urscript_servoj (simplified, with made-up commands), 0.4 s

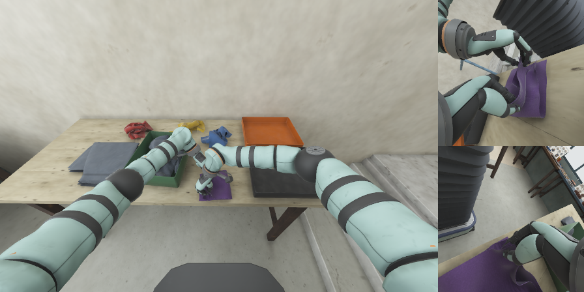R joints 78 20 -87 73 -100 65 111, 428 48 847, 10 -23 -97, -38 89 -25, 0, tips 11 34 103, 18 44 105, 3 47 104. L joints 63 17 -42 38 124 -104 -80, 529 59 850, 9 -16 -98, 63 77 -7, 0, tips 13 -32 105, 17 -43 106, 3 -44 105. Torso joints 292. Base. Head 0 40. Camera 117 1 1427, 71 0 -70, 0 -100 0
right: servoj([1.3536, 0.3427, -1.5104, 1.2772, -1.7532, 1.1404, 1.9433])
right: rq_move(255)
right: set_thumb([0.011, 0.034, 0.103])
right: set_index([0.018, 0.044, 0.105])
right: set_middle([0.003, 0.047, 0.104])
left: servoj([1.0934, 0.2888, -0.7262, 0.6664, 2.1631, -1.8073, -1.3949])
left: rq_move(255)
left: set_thumb([0.013, -0.032, 0.105])
left: set_index([0.017, -0.043, 0.106])
left: set_middle([0.003, -0.044, 0.105])
set_torso([0.292])
set_base([0.000, 0.000, 0.0000])
set_head([-0.0002, 0.6988])

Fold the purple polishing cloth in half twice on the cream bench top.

right: servoj([1.3788, 0.2438, -1.5618, 1.1779, -1.7830, 1.1640, 1.9259])
right: set_thumb([0.014, 0.041, 0.100])
right: set_index([0.017, 0.038, 0.102])
right: set_middle([0.003, 0.045, 0.104])
left: servoj([1.0239, 0.3431, -0.7281, 0.7612, 2.1391, -1.7390, -1.4072])
left: rq_move(254)
left: set_thumb([0.014, -0.039, 0.103])
left: set_index([0.017, -0.037, 0.104])
left: set_middle([0.003, -0.042, 0.104])
set_torso([0.293])
set_base([0.000, 0.000, 0.0001])
